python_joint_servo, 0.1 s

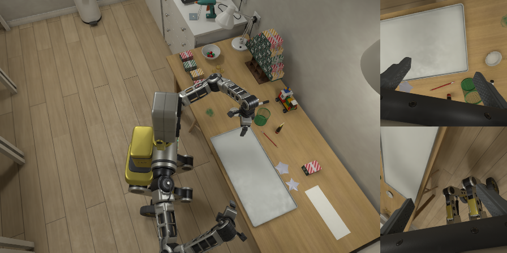R joints 57 80 -20 107 -62 105 -120, 354 -339 218, 14 46 -88, -38 -79 -48, 110. L joints 109 26 -74 82 105 -115 61, 450 120 256, 0 0 -100, 0 100 0, 110. Torso joints 230. Base. Camera 164 -562 1454, 1 48 -88, 100 2 2
right.servo_j([0.989, 1.404, -0.358, 1.865, -1.085, 1.835, -2.101])
right.gripper.move(0.110)
left.servo_j([1.897, 0.460, -1.299, 1.430, 1.829, -2.012, 1.070])
left.gripper.move(0.110)
torso.move(0.230)
base.move(0.000, 0.000, 0.000)

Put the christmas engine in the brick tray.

right.servo_j([0.986, 1.407, -0.356, 1.868, -1.084, 1.831, -2.103])
left.servo_j([1.898, 0.460, -1.299, 1.431, 1.829, -2.013, 1.071])
base.move(0.043, 0.002, 0.092)
